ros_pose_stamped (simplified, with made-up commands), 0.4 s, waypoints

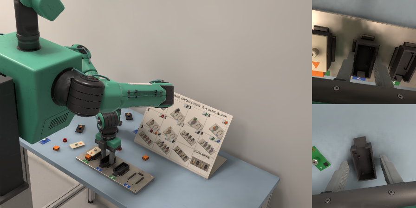R 532 37 25, 0 1 -100, 42 91 1, 58. L 322 -132 38, 0 0 -100, 1 -100 0, 35. Base. Camera -720 -1057 1126, 72 48 -49, 59 -80 8
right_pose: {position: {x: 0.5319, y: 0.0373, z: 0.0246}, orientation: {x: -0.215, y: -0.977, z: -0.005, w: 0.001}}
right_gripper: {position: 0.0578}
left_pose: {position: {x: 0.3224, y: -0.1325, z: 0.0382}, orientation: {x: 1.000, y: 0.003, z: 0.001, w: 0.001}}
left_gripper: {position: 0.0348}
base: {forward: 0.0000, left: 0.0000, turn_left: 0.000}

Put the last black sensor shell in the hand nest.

right_pose: {position: {x: 0.5319, y: 0.0370, z: 0.0207}, orientation: {x: -0.215, y: -0.977, z: -0.006, w: 0.000}}
left_pose: {position: {x: 0.3224, y: -0.1329, z: 0.0344}, orientation: {x: 1.000, y: 0.003, z: 0.001, w: 0.001}}
left_gripper: {position: 0.0004}
base: {forward: 0.0000, left: 0.0001, turn_left: 0.000}
